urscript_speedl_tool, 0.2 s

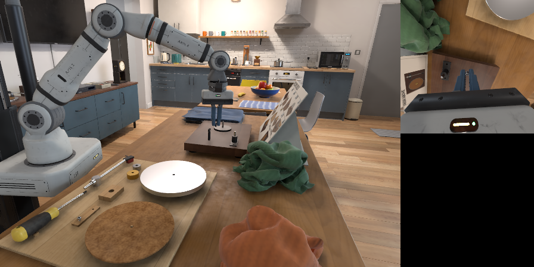R 64 260 878, -1 100 0, -100 -1 -6, 8. Base. Camera 401, 1 33 94, 100 -2 0

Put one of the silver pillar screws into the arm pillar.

speedl(in_tool([-0.122, -0.170, -0.001, 0.01, -0.01, 0.35]), a=5)
rq_move(255)
set_base([0.000, 0.000, 0.00])
